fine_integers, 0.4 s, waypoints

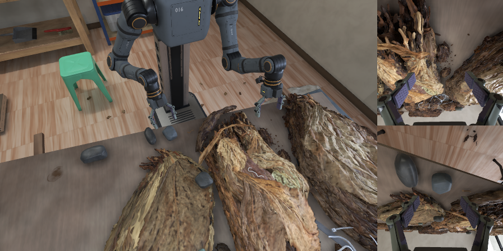R 414 -229 86, 49 10 -87, -20 98 0, 92. L 591 216 162, 37 0 -93, 0 100 0, 106. Camera 955 -349 896, -50 22 -84, 39 92 2
41419,-22880,8592,-2591,26063,677,9194,59066,21619,16158,4,27655,28,10600

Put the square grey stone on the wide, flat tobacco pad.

42975,-22678,2133,-2519,26134,701,9195,59079,21647,16118,3,27655,25,10600
